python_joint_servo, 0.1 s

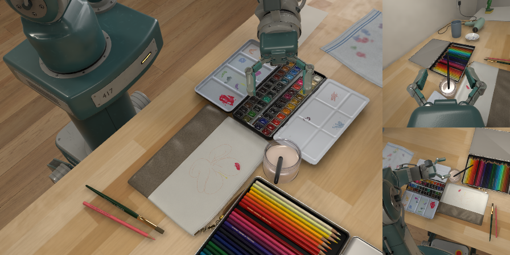R joints -29 34 117 -84 76 -23, 502 51 188, 49 -83 -26, -87 -49 -10, 70. Camera 662 -284 628, -43 39 -81, 79 61 -13
arm.servo_j([-0.514, 0.597, 2.048, -1.465, 1.329, -0.404])
arm.gripper.move(0.070)

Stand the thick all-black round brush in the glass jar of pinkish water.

finish()
